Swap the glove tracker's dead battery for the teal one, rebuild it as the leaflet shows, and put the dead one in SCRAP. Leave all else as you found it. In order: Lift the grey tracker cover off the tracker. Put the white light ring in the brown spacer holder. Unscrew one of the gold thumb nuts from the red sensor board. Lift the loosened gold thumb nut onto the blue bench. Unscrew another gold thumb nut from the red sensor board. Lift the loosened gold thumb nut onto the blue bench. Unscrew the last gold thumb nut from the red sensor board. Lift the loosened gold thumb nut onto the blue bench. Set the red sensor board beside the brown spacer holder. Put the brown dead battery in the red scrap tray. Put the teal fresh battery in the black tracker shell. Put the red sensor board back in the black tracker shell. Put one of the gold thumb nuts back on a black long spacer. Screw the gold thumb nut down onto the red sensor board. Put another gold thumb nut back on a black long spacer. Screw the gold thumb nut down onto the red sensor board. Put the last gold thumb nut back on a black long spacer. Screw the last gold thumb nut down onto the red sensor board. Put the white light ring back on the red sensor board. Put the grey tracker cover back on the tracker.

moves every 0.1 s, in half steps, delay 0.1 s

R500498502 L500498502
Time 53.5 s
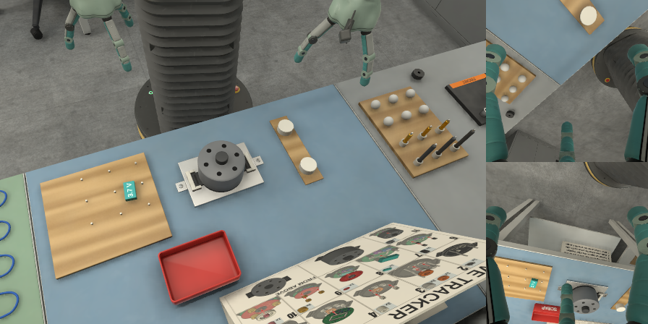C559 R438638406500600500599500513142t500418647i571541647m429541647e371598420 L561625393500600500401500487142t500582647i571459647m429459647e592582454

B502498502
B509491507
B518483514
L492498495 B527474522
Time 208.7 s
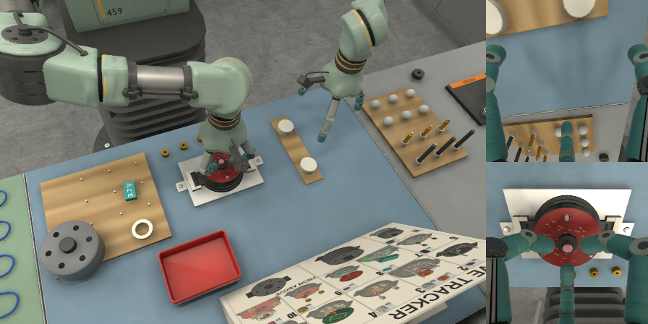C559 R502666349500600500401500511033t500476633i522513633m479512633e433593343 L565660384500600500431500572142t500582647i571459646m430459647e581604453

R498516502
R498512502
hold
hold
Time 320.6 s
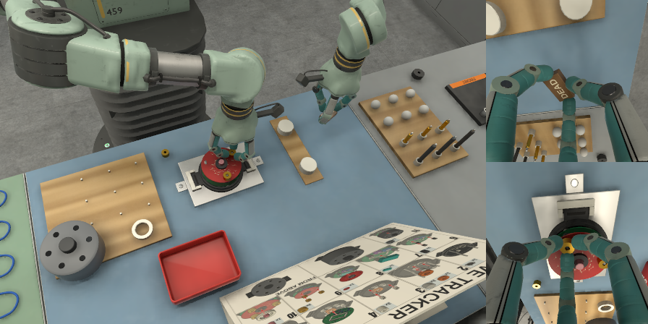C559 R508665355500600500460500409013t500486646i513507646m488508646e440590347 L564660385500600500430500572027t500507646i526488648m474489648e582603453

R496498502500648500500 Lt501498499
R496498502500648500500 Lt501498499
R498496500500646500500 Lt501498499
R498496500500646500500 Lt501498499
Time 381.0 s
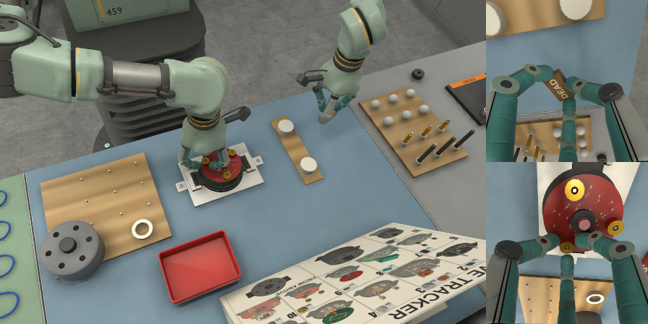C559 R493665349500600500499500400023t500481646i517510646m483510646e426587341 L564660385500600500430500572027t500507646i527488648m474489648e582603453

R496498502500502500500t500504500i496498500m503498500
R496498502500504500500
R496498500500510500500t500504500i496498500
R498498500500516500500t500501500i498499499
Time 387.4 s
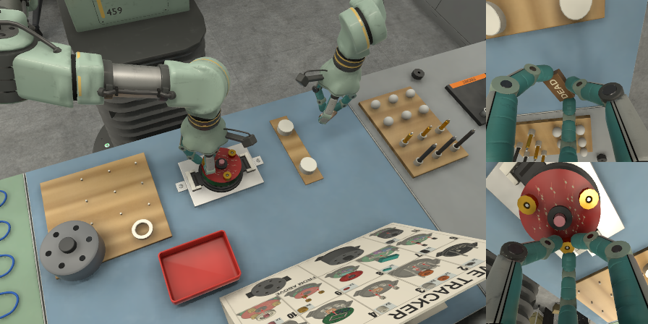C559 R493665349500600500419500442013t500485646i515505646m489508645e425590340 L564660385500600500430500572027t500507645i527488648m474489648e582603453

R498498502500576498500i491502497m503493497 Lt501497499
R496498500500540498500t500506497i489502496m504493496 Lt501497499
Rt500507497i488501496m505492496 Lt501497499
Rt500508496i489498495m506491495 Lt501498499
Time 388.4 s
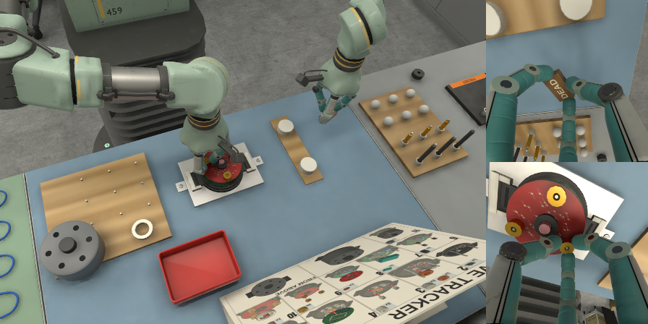C559 R493665349501600500404501472016t500483646i514508646m488509646e425591339 L564660385500600500430500572027t500507646i527488648m474489648e582603453

Lt501497498
Lt501498498
Lt501498499
Rt500498501 Lt501498499
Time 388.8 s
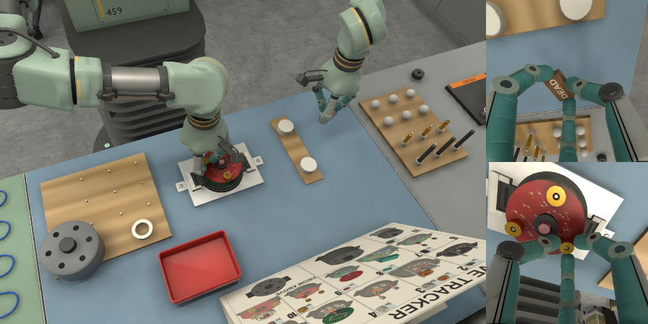C559 R493665349500600500404500472019t500483646i515509646m486509646e425591339 L564660385500600500430500572027t500507645i527488648m474489648e582603453

Lt501498499
Rt500497501 Lt501497499
Lt501497499
Rt500496501i501501500m499500500 Lt501497499
Rt500495501 Lt501497499
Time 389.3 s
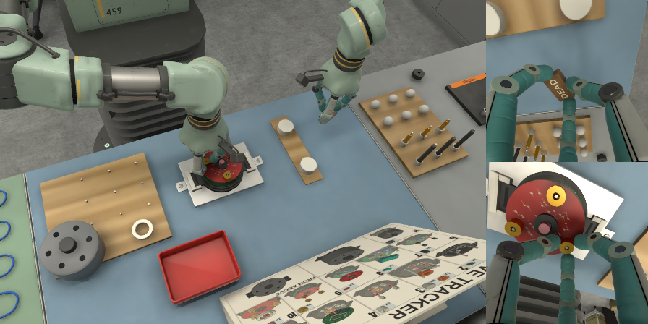C559 R493665349500600500404500472019t500482646i516509646m486510646e425591340 L564660385500600500430500572027t500507646i527488648m474489648e582603453

R498496500 Lt501497499
R496480500500502500500 Lt501497499
R492464495500506500500 Lt501497498
R475460473500518500500 Lt501497498
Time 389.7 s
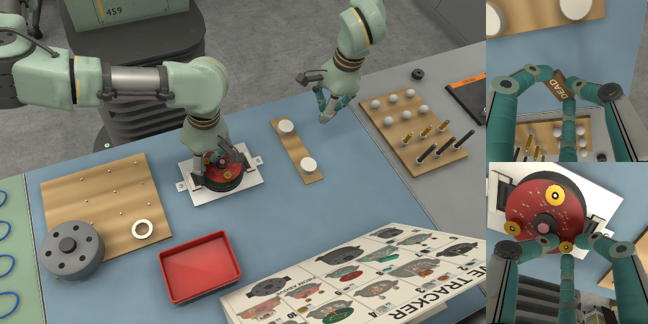C559 R493664349500600500404500473023t500479646i516510646m485510646e424590340 L564660385500600500430500572027t500507646i527488648m474489648e582603453

R451466447500530500500t500501500i501500500m499501500 Lt501498498
R434480423500540500500m498501501 Lt501498499
R423490411500544500500 Lt501498499
R421496409500546500500i501500501m498500501 Lt501497499
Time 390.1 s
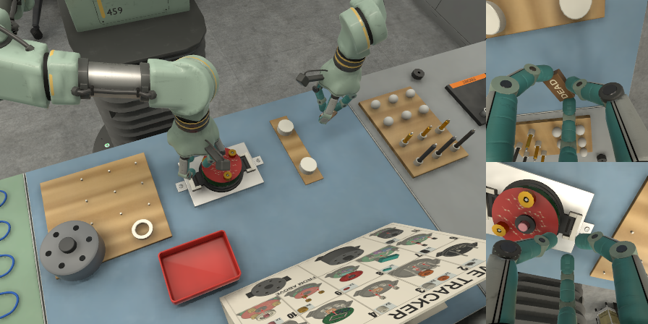C559 R486659339500600500400500490024t500479647i517510646m484510646e414588337 L564660385500600500430500572027t500507645i527488648m474489648e582603453

R421498409500546500500 Lt501497499
R423498409500546500500m499500500 Lt501497499
R423502409500546500500 Lt501498499
R430514420500542500500 Lt501497499
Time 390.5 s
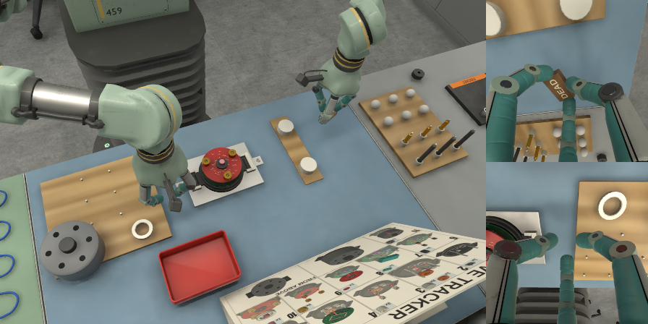C559 R474659325501600500401501515025t500479647i518510647m483510647e404588335 L564660385500600500430500572027t500507646i527488648m474489648e582603453

R443526434500538500500 Lt501497499
R464534460500530502500 Lt501497499
R482532482498520502500 Lt501497498
R494522495498512500500 Lt501497498
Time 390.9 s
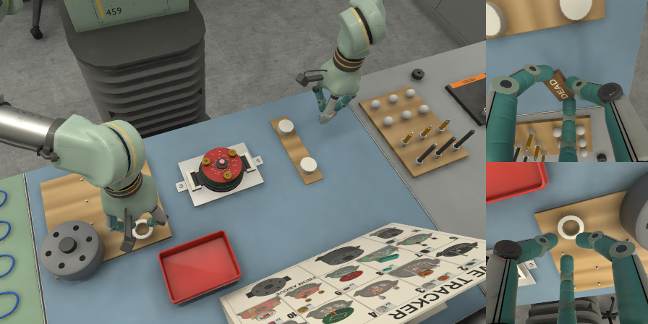C559 R463664312500600501408500539026t500479647i518510647m482510646e397593333 L564660385500600500430500572026t500507646i527488648m474489648e582603454

Lt501498498
Lt501498499
R498498502500500500500 Lt501498499
Lt501497499
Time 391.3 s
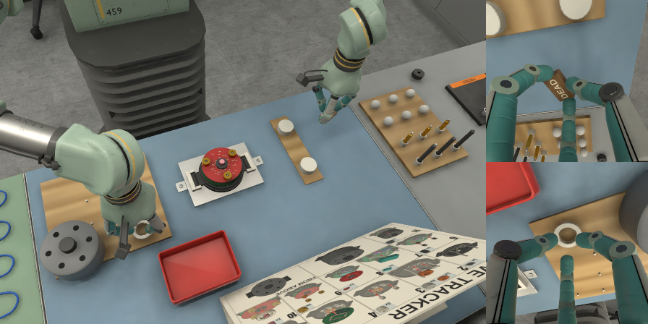C559 R463666312500600500410500543026t500479647i518510647m482510646e396594333 L564660385500600500430500572027t500507645i527488648m474489648e582603454

R498500504t500496500i504502500m496502500 Lt501497499i479504493
R496508504t500488500i511506500m489506500 Lt501497499
R495518506t500487500i512507500m488507500 Lt501497499
R496526504 Lt501497499
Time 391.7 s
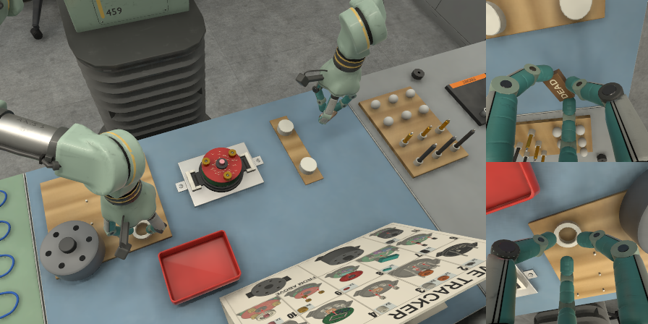C559 R463667312500600500409500543039t500472647i524513647m477513646e396594333 L564660385500600500430500572027t500507646i527488648m474489648e582603454

R496528504 Lt501498499
R496528504 Lt501498498
R496526504 Lt501497498
R498520504 Lt501497499
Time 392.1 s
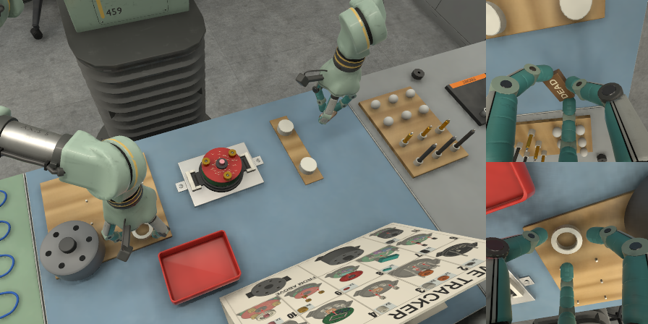C559 R463671313500600500409500543053t500465647i530517647m470517646e396597332 L564660385500600500430500572027t500507646i527488648m474489648e582603454

R498512502 Lt501498499
R498506502 Lt501498499
Lt501497499
Lt501497499
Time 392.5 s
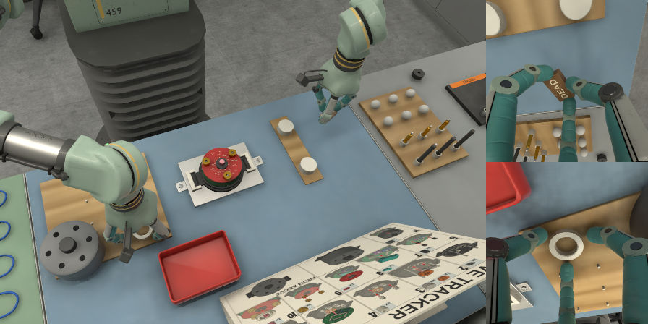C559 R463674313500600500410500543054t500465647i530517647m470517646e396599332 L564660385500600500430500572027t500507646i527488648m474489648e582603454

Lt501497499
Lt501497498
Rt500504500i496498500m503498500 Lt501497498
Rt500505500m504498500 Lt501498499
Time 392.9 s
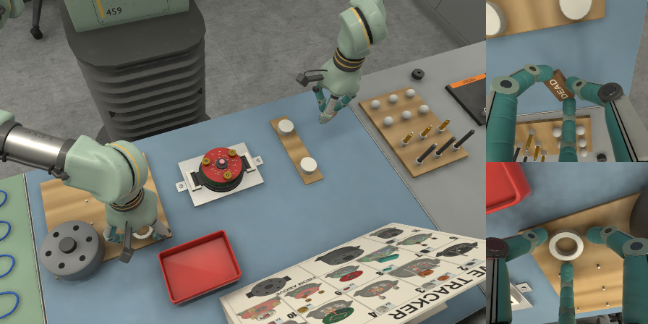C559 R463674313500600500410500543053t500465647i530517647m470517646e396599332 L564660385500600500430500572026t500506646i527488648m474489648e582603453

Rt500505500i495498500 Lt501498499
Rt500504500i495497500m504498500 Lt501498499
Rt500503500m504498500 Lt501497499
Rt500503499i496498499m503498499 Lt501497499
